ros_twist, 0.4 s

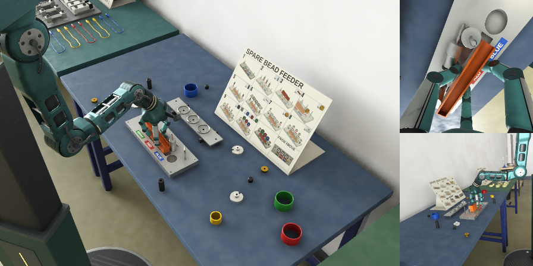R 410 -144 56, 0 0 -100, -80 60 0, 42, tips 0 -17 157, 31 18 154, -30 18 153. Base. Camera -550 -649 1078, 69 24 -69, 32 -95 -1

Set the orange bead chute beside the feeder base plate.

twist: {linear: {x: -0.012, y: 0.092, z: 0.042}, angular: {x: 0.00, y: 0.00, z: 0.00}}
gripper: {position: 0.026}
thumb: {thumb_x: 0.000, thumb_y: 0.029, thumb_z: -0.024}
index: {index_x: -0.018, index_y: -0.009, index_z: -0.009}
middle: {middle_x: 0.012, middle_y: -0.007, middle_z: -0.003}
cmd_vel: {linear: {x: 0.000, y: 0.000}, angular: {z: 0.000}}
